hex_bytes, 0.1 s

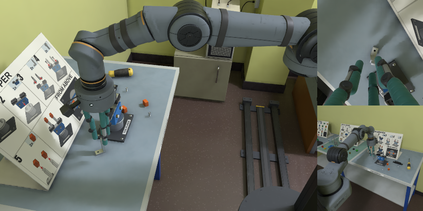R -174 653 598, -3 100 0, -100 -3 5, 29. Base. Camera 733, 0 67 75, 100 1 0

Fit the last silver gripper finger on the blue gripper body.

7F67FF890800800800C51800800800
